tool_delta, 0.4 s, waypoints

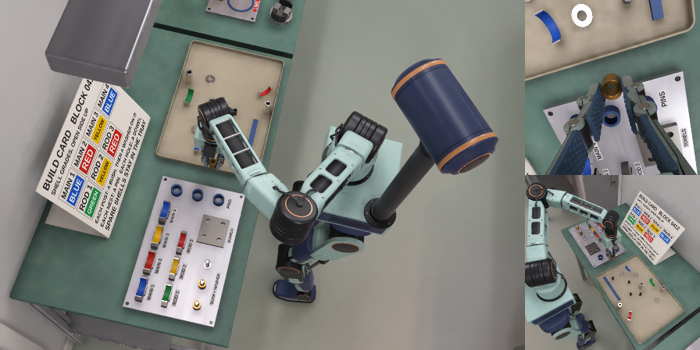R 6 1523 744, 1 100 1, 97 0 -23, 23. Base. Camera 1641, 9 90 42, 100 -10 0

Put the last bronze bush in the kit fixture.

R352529499499500500478 B500500500
